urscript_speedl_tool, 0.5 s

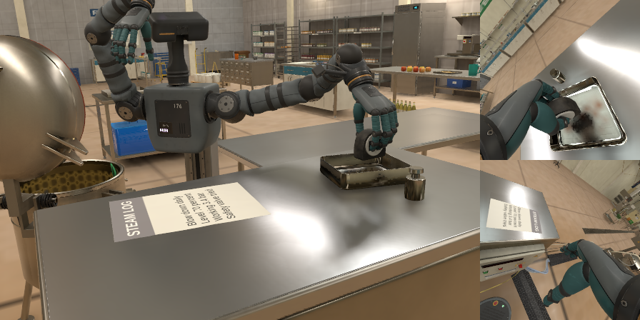R -272 49 1193, 0 100 0, -32 0 -95, 96, tips 15 -12 123, 21 106 124, 4 106 125, -13 107 122, -28 104 102. L 292 257 980, 0 100 0, -40 0 92, 27, tips 15 -24 124, 21 -66 126, 4 -66 125, -12 -65 121, -28 -62 110. Camera 1509, -1 28 96, 100 4 0

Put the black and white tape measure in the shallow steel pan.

speedl(in_tool([0.000, 0.000, 0.000, 0.00, 0.00, 0.00]), a=5) # right
rq_move(0) # right
set_thumb([0.000, 0.000, 0.000]) # right
set_index([0.000, 0.000, 0.000]) # right
set_middle([0.000, 0.000, 0.000]) # right
set_ring([0.000, 0.000, 0.000]) # right
set_little([0.000, 0.000, 0.000]) # right
speedl(in_tool([-0.004, 0.000, 0.072, -0.01, 0.00, 0.02]), a=5) # left
rq_move(220) # left
set_thumb([0.000, 0.039, 0.011]) # left
set_index([0.001, -0.022, 0.006]) # left
set_middle([0.001, -0.011, 0.004]) # left
set_ring([-0.001, -0.008, 0.002]) # left
set_little([0.000, 0.000, 0.000]) # left
